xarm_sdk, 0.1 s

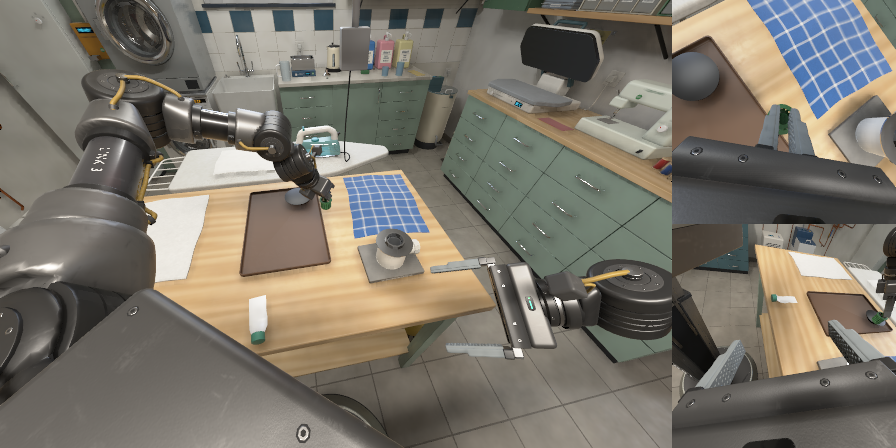R 345 -56 261, -26 85 -46, 78 46 42, 110. L 619 320 165, 55 -10 -83, -17 -98 0, 13. Base. Camera 122 36 622, 62 31 -72, 45 -90 0
right.set_servo_cartesian([344.9, -56.1, 261.2, 137.4, -51.8, 156.4])
right.set_gripper_position(850)
left.set_servo_cartesian([618.8, 320.1, 164.7, -179.9, -34.2, -10.1])
left.set_gripper_position(98)
base.move(0.0, 0.0, 0.0)

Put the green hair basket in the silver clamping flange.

right.set_servo_cartesian([345.1, -56.3, 261.2, 137.4, -51.8, 156.4])
left.set_servo_cartesian([611.9, 265.9, 180.5, -179.9, -34.2, -17.1])
left.set_gripper_position(54)
